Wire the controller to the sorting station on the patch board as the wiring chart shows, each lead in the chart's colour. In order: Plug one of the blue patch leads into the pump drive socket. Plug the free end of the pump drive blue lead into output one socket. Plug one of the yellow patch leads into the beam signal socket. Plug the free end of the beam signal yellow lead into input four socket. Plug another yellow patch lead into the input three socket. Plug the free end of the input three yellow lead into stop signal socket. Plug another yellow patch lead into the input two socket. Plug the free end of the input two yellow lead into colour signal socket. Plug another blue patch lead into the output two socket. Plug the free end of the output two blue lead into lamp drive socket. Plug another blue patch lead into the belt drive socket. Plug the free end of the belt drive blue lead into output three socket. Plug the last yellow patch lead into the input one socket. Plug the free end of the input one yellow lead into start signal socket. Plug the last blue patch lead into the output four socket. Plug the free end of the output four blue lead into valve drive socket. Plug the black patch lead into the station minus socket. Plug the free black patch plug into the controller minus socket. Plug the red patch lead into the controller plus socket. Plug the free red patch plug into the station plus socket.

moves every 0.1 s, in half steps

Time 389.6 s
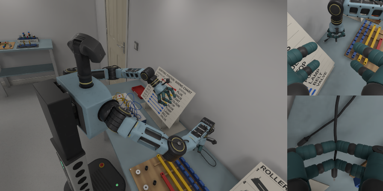C536 R604707395500600500457500410000t519495608i519506608m481505608r481493608e544645346 L554640426571558459450500414056t519536619i519464619m481464619r481537619e454633489

R490404493500478494500t500508493i500487489m500487489r500513489
R490390493501464493500t500510492i500485487m500486487r500514488
R489374495501446490500t500511491i500484485m500484485r500516486
R487360499501434487500t500512489i500482482m500483482r500517483
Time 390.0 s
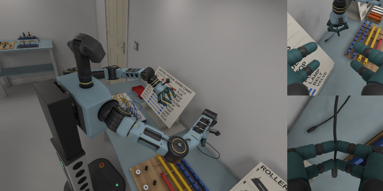C536 R602688394505600502475503403000t519495608i519506608m481505608r481493608e544639341 L554640426571558459450500414056t519536619i519464619m481464619r481537619e454633489

R486352503501424487500t500512489m500482481r500518482
R486348506502420486500i500482482
R486348509507416484500
R488350513511414480500e503464497
